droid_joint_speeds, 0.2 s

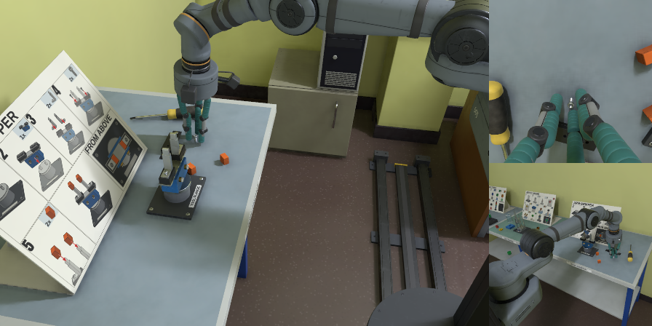R joints 12 2 83 36 -18 65 -92, 735 -159 24, 9 -2 -100, -87 49 -9, 22. Torso joints 825. Base. Camera 436 707 733, 15 -73 -67, -98 -19 -1

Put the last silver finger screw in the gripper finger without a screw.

[0.01, -0.02, 0.06, -0.13, -0.03, 0.10, -0.03, 1.00, 0.000, 0.000, 0.000, 0.00]
